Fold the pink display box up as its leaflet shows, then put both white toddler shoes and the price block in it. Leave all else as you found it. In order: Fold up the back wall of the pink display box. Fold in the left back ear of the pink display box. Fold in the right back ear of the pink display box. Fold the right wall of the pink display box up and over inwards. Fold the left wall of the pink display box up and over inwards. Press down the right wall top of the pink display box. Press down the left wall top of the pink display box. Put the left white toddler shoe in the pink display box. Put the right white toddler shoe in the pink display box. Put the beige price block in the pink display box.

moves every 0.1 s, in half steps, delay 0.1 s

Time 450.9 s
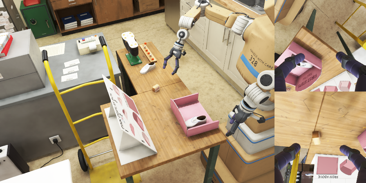C542 R523721550458585468552494415076t500453646i500546646e589654614 L581708412477597511453499412060t500539646i500462647e639623372

R468504600500496508500
R467504602502496508500
R468504600502498508500
R468504600500498508500
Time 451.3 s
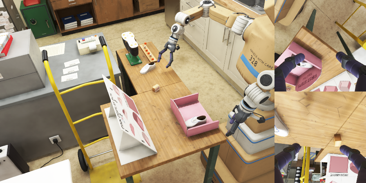C542 R515723572455582466555496417076t500453646i500546646e597658620 L581708412477597511453499412060t500539646i500462647e639623372

R469504602500498508500
R467506604502498508500
R465508594501496506500
R463524562501498504500
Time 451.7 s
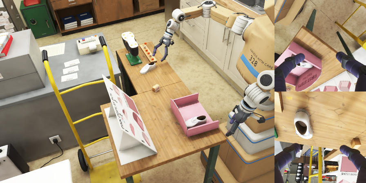C542 R508724594451580465557499418076t500453646i500546646e596659619 L581708412477597511453499412060t500539646i500462647e639623372

R461540528501500504500e458494471
R465542501e458500471
R475530488
R491520487
